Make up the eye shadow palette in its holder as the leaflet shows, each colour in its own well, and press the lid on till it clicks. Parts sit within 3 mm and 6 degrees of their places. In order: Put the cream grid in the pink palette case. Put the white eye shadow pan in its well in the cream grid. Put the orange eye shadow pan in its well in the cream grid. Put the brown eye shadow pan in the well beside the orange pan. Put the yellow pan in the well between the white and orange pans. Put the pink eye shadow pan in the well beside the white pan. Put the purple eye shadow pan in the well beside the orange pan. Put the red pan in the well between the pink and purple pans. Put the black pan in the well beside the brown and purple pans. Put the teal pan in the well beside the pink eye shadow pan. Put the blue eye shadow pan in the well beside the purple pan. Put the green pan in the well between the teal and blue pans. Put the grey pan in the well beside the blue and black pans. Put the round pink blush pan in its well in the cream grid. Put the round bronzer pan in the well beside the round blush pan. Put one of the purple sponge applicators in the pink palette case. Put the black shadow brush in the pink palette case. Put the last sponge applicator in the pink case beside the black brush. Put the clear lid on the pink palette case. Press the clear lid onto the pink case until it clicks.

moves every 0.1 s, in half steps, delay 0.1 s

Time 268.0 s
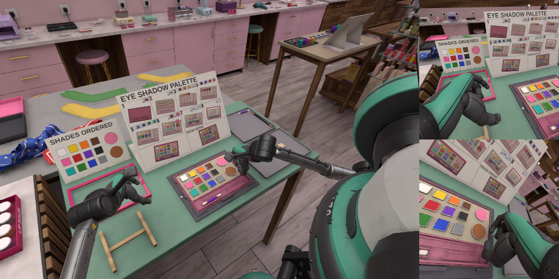C541 R535654390500600500471500596009t518530607i518564608m506544574r490540566l479540559e624624353 L455637349546582535560501420045t515494624i515413626m506456574r490460566l478461559e472584233

R556498580502532501500e517492506
R552502580500534500500
R547500581501534498500
R545500582501534498500
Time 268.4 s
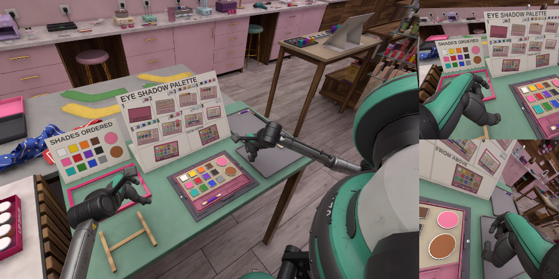C541 R546654406500600500493500600010t517529607i518564608m506544574r490540566l479540559e627623354 L455637349546582535560501420045t515494624i515413626m506456574r490460566l478461559e472584233

R546500585500536500500
R546500585500536500500
R547500583503536499500e480498525
R545498582503534499500e481496529
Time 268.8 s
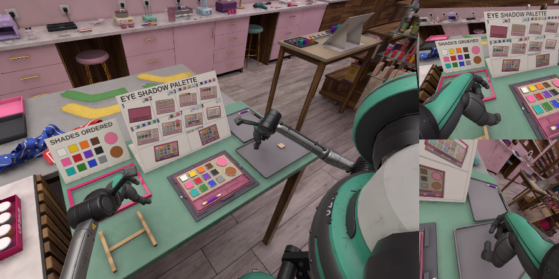C541 R556654424500600499519501598010t517529607i518564608m506544574r490540566l479540559e624623356 L455637349546582535560501420045t515494624i515413626m506456574r490460566l478461559e472584233

R545498582503534499500e476496532
R542500579500536500500e471496534
R537498579500536500500
R529498579501534498500
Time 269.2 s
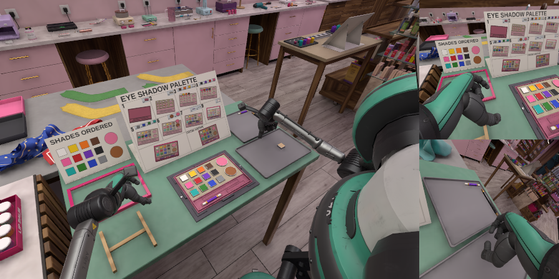C541 R565654441500600499543501590010t517529607i518564608m506544574r490540566l479540559e619623363 L455637349546582535560501420045t515494624i515413626m506456574r490460566l478461559e472584233

R519500577503534499500
R511502574503534499500
R506502572502532501500
R506500566500530500500
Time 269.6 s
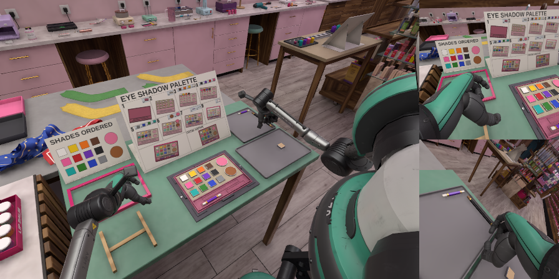C541 R568654456500600500563500577010t517529607i518564608m506544574r490540566l479540559e609620372 L455637349546582535560501420045t515494624i515413626m506456574r490460566l478461559e472584233

R508500560500526500500
R508502554503524499500
R506502549503522499500
R505504540503518499500
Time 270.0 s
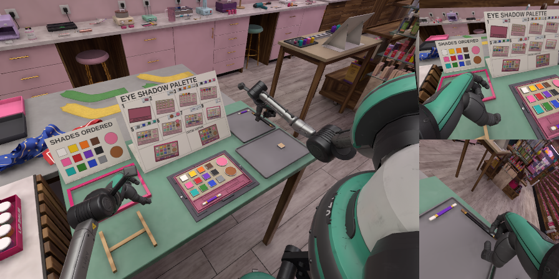C541 R570655469500600500577500564010t517529607i518564608m506544574r490540566l479540559e598614380 L455637349546582535560501420045t515494624i515413626m506456574r490460566l478461559e472584233

R506508532502514501500
R504516518500510500500
R501520509
R499522502
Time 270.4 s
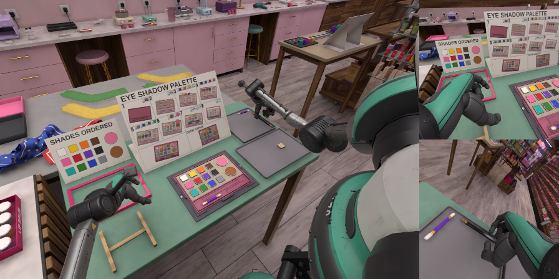C541 R571657474500600499583500556010t517529607i518564608m506544574r490540566l479540559e592609385 L455637349546582535560501420045t515494624i515413626m506456574r490460566l478461559e472584233

R499518502
R500512500
hold
hold
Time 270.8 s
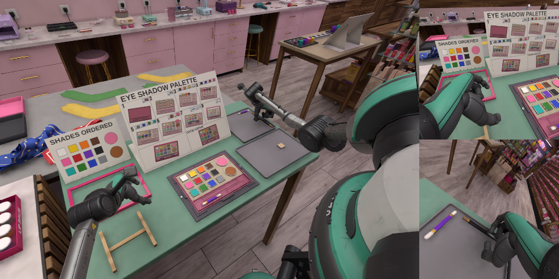C541 R570661475500600500583500556010t517529607i518564608m506544574r490540566l479540559e591609386 L455637349546582535560501420045t515494624i515413626m506456574r490460566l478461559e472584233

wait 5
R502500501
R502502501
R502504501
R500506500
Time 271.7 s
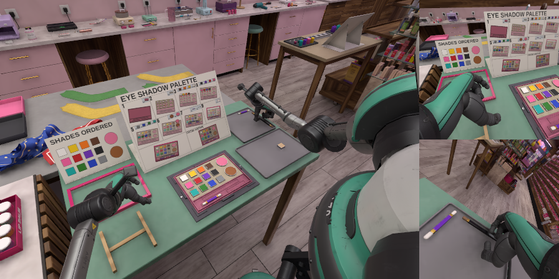C541 R571661475500600500583500557010t517529607i518564608m506544574r490540566l479540559e591609386 L455637349546582535560501420045t515494624i515413626m506456574r490460566l478461559e472584233

R500506500
R500506500
R500504500
R501504498
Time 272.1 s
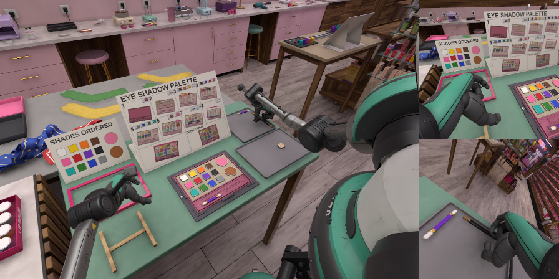C541 R571662475500600500583500557010t517529607i518564608m506544574r490540566l479540559e591609386 L455637349546582535560501420045t515494624i515413626m506456574r490460566l478461559e472584233

R501504498
R501506498
R500498500i499501500
hold
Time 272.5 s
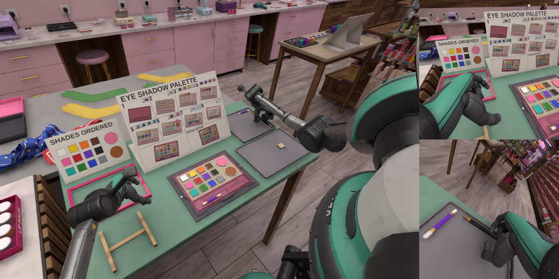C541 R571663475500600500583500556009t517529607i518564607m506544574r490540566l479540559e591609385 L455637349546582535560501420045t515494624i515413626m506456574r490460566l478461559e472584233

hold
hold
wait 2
R499500497
R495500496
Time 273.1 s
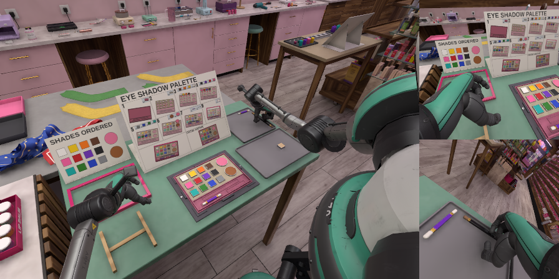C541 R571663475500600500583500557010t517529607i517565608m506544574r490540566l479540559e590609385 L455637349546582535560501420045t515494624i515413626m506456574r490460566l478461559e472584233

R491500495
R489500494
R490500492
R490498492
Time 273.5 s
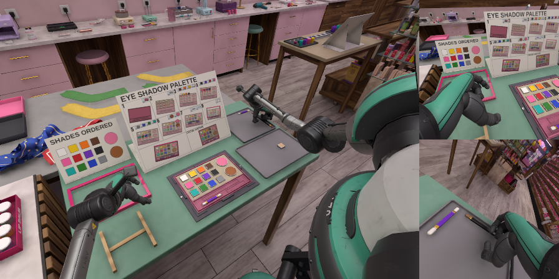C541 R569663474500600500583500556010t517529607i517565608m506544574r490540566l479540559e590609385 L455637349546582535560501420045t515494624i515413626m506456574r490460566l478461559e472584233

R488500491
R488500491
R488500491
R488500491
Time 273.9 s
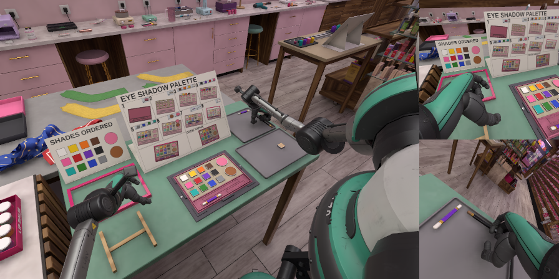C541 R567663472500600500582500557010t517529607i517565608m506544574r490540566l479540559e589610384 L455637349546582535560501420045t515494624i515413626m506456574r490460566l478461559e472584233

R488500491
R490498492
R488498491
R488500491
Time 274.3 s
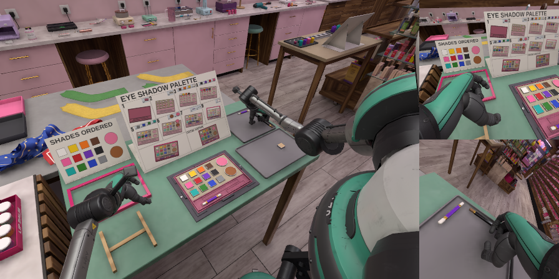C541 R564663470500600500583500556010t517529607i517565608m506544574r490540566l479540559e588611383 L455637349546582535560501420045t515494624i515413626m506456574r490460566l478461559e472584233

R488500491
R489500494
R489500494
R491500495
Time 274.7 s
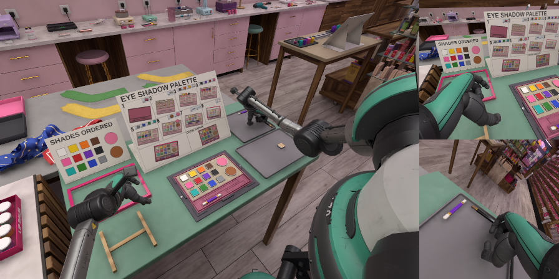C541 R562663469500600500582500557010t517529607i517565608m506544574r490540566l479540559e587611383 L455637349546582535560501420045t515494624i515413626m506456574r490460566l478461559e472584233

R493498495
R495498496
hold
hold
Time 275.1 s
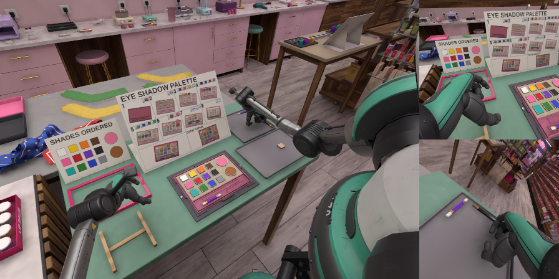C541 R560663468500600500582500557010t517529607i517565608m506544574r490540566l479540559e587611382 L455637349546582535560501420045t515494624i515413626m506456574r490460566l478461559e472584233

R500496500
R500492500
R504490501
R506490502
R511492506
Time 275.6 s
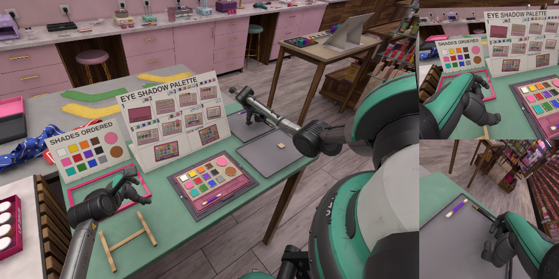C541 R561662468500600500583500556010t517529607i517565608m506544574r490540566l479540559e587611382 L455637349546582535560501420045t515494624i515413626m506456574r490460566l478461559e472584233

R514496509
R517498511
R517498511
R516498510
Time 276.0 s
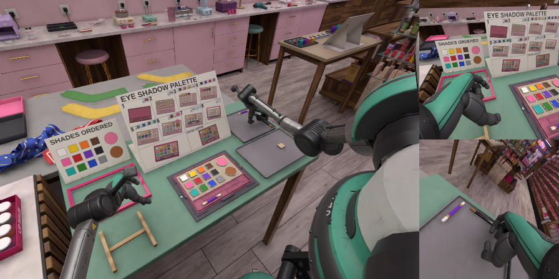C541 R563661470500600500582500557010t517529607i517565608m506544574r490540566l479540559e588611383 L455637349546582535560501420045t515494624i515413626m506456574r490460566l478461559e472584233

R514500509
R512500507
R509500505
R505502504
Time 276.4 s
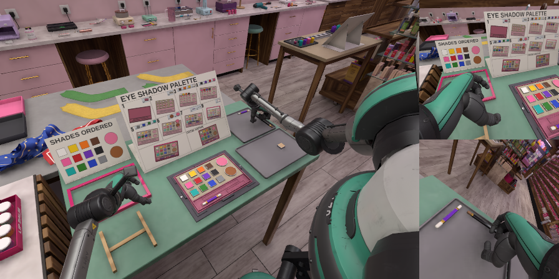C541 R566661472500600500583500556010t517529607i517565608m506544574r490540566l479540559e589610384 L455637349546582535560501420045t515494624i515413626m506456574r490460566l478461559e472584233

hold
hold
R500500500
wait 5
R504498501503500499500t500501500i500499500
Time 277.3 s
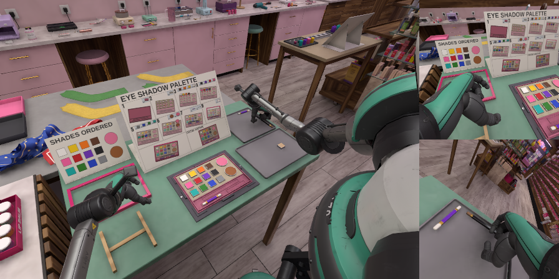C541 R567661472500600500583500556010t517529607i517565608m506544574r490540566l479540559e589610384 L455637349546582535560501420045t515494624i515413626m506456574r490460566l478461559e472584233

R508498503503500497500
R511498506504500495500t500503499i500497499m500500499r500500499l500500499
R512500507504500495500t500502500i500498500m499500500l500499500
R512500509504500495500t500501499i500498499m500500499
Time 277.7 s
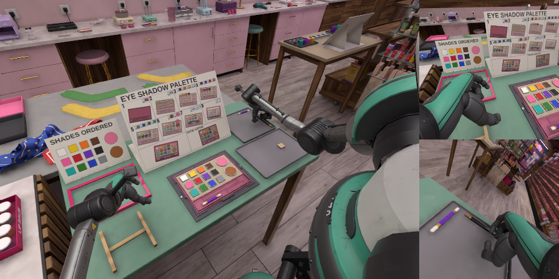C541 R568661473503600502582497557007t517531606i518563607m506544574r490540566l479540559e590610384 L455637349546582535560501420045t515494624i515413626m506456574r490460566l478461559e472584233

R512500507505500493500t500501500i500499500m500500501l500500501
R510498508i500498500m501500500
R509502505502500494500t500502499i500496499m500500498r500500498l500501498
R506502506t501500500i500499500m499500500r500500501l501500500
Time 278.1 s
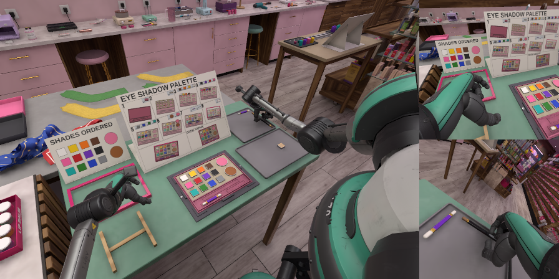C541 R571661475506600504582492556005t517532606i518562607m507543574r490540566l479539560e590610385 L455637349546582535560501420045t515494624i515413626m506456574r490460566l478461559e472584233

R503502503t500500501m499500501r500500501
Rt500499501i500502501m500500502l500500501
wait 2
R500502500
R501504498
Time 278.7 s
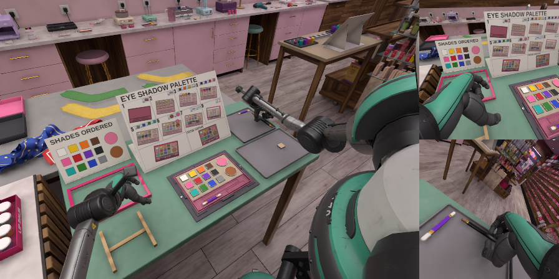C541 R571661475508600505582491556005t518532607i518562608m506543574r490540566l479539560e590609385 L455637349546582535560501420045t515494624i515413626m506456574r490460566l478461559e472584233

R501504498
R501504498
R500504500
R500504500
